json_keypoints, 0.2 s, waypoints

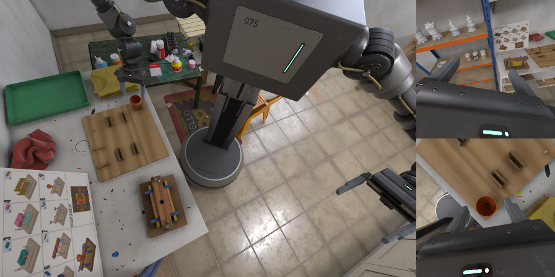R 160 -474 110, 39 8 -92, 20 -98 0, 78. L 464 329 452, 65 -71 -28, -75 -53 -39, 110. Camera 625 -62 862, -45 -1 -89, -30 94 14
{"right": {"points": [113.2, -483.3, 220.3, 149.8, -425.7, 110.1, 169.5, -522.1, 110.1]}, "left": {"points": [386.0, 413.6, 485.9, 414.7, 294.1, 426.7, 512.5, 363.1, 477.4]}}

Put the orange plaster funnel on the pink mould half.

{"right": {"points": [112.9, -483.0, 212.0, 150.4, -427.4, 102.1, 169.9, -518.8, 102.2]}, "left": {"points": [385.8, 413.6, 486.0, 414.5, 294.0, 426.7, 512.3, 363.1, 477.5]}}
